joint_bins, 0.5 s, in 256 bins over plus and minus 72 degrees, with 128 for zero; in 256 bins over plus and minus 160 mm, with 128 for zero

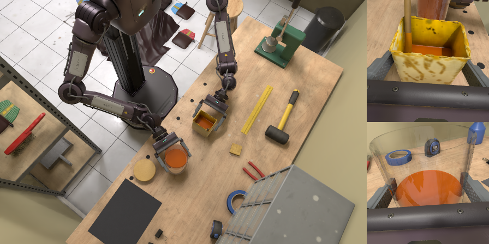R joints 4 54 -34 97 37 -29 50, 611 -424 90, 93 -34 -17, -34 -94 0, 107. L joints 77 -1 -127 45 15 37 -90, 601 -188 56, 3 -90 -43, -100 -3 0, 110. Torso joints 789. Camera 729 -613 1157, -18 31 -93, 81 58 3

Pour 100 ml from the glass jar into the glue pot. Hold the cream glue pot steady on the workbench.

128 128 128 128 128 128 128 204 128 128 128 128 128 128 128 190 128
